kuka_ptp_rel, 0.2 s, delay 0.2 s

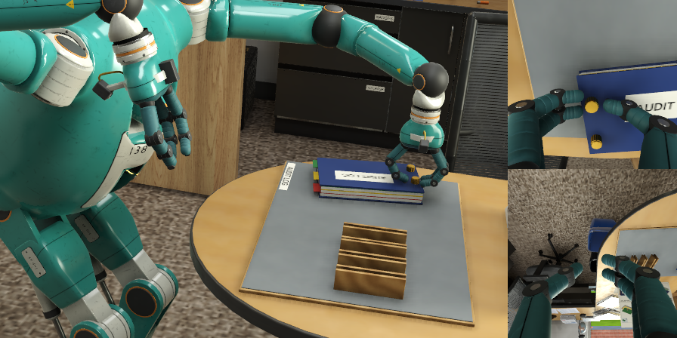R joints 90 128 -43 121 118 -76 -77, 415 -394 1033, 36 8 -93, -25 97 -1, 27, tips 0 -23 146, 12 21 147, -12 21 147. L joints 104 58 -77 66 -87 82 -135, 640 269 776, 0 0 -100, -97 -24 0, 24, tips 0 22 130, 12 -19 130, -12 -19 130. Torso joints 365. Base. Camera 971 -1397 1521, -36 84 -40, 91 42 6

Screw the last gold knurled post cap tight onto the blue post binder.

L: PTP_REL {A1 -0.11, A2 -0.05, A3 0.16, A4 -0.05, A5 -0.07, A6 0.08, A7 25.64}
L: GRIP(25.6)
